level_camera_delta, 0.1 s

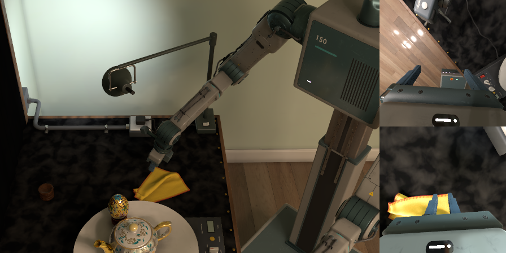R -52 1511 1375, -24 96 12, 44 -1 90, 25. L 284 1307 616, 0 100 0, -75 0 66, 110. Camera 1543, 4 69 73, 100 -6 0

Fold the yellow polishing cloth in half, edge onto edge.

R498518502499500500500 L500500500500500500500
